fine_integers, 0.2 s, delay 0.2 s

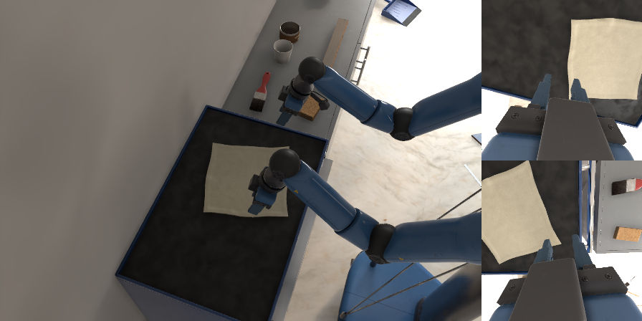R 647 -182 1099, 28 5 -96, 12 -99 -2, 42. L 624 148 1106, 28 6 -96, 12 -99 -3, 42. Camera 456 708 2212, 19 -51 -84, -94 -35 0
64683,-18180,109926,-30661,-1726,-4479,4158,62422,14760,110601,-30616,-1751,-4474,4157

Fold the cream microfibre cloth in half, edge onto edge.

61620,-15169,104888,-29442,-3043,-8068,2958,57624,9110,105467,-29452,-3145,-8001,2957
